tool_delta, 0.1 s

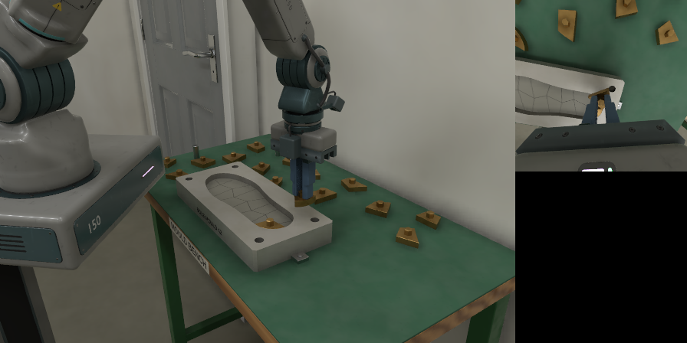R 68 353 713, 0 100 1, 73 0 -68, 12. Base. Camera 1231, -2 40 92, 100 4 0

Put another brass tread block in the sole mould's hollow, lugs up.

R486489500500499459488 B500500500
